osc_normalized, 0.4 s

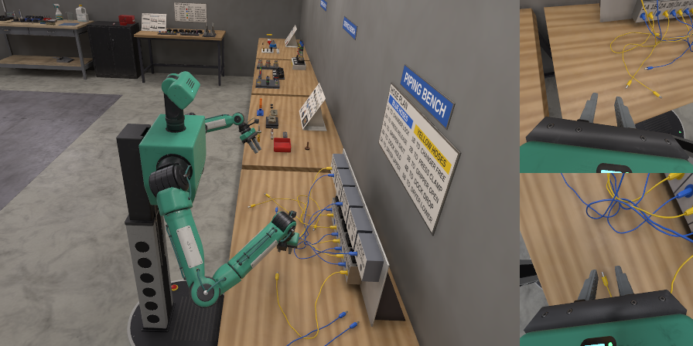R 511 -199 132, 9 36 -93, 97 -24 1, 33. L 381 553 217, 56 -27 -79, -44 -90 0, 33. Base. Camera 387 -1402 1184, 1 87 -50, 100 1 3

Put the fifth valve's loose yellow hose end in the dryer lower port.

[-0.136, -0.155, -0.289, 0.002, 0.004, 0.234, 0.40, 0.000, 0.000, 0.000, 0.000, 0.000, 0.000, 0.41, 0.000, 0.000, 0.000]
